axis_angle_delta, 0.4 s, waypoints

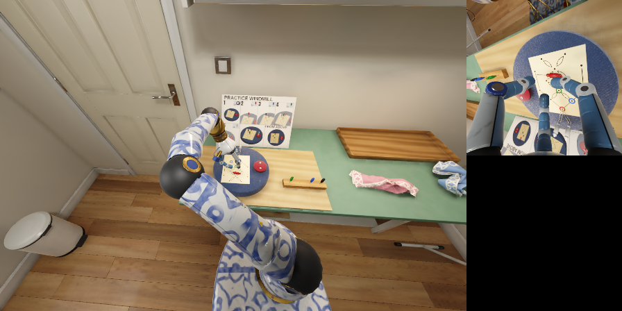R 463 143 939, -23 -38 -90, 71 56 -42, 29, tips 0 -26 146, 18 11 146, -18 11 146. Base. Head 0 50. Camera 17 151 1540, 64 0 -77, 0 -100 0

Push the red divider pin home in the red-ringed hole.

position: 0.0 -0.2 0.0; rotation: -0.53 0.50 0.68 12.9; gripper: 2.6; thumb: 0.0 0.4 0.1; index: -0.1 -0.1 0.0; middle: 0.1 -0.1 0.0
base: 0.0 0.0 0.0
head: -0.1 0.0
